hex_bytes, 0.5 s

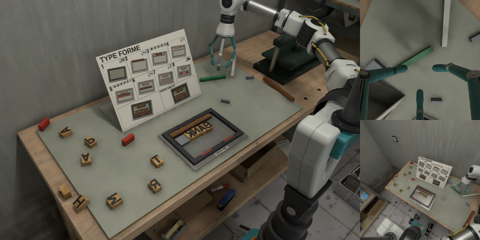R 229 752 1229, -3 99 -16, 72 -9 -69, 60, tips 0 -37 200, 32 18 200, -31 18 200. Base. Camera 854, 4 67 74, 100 -5 0

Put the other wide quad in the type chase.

8025FC7FA8536F9C1DA80800800800800800800800800800800800800
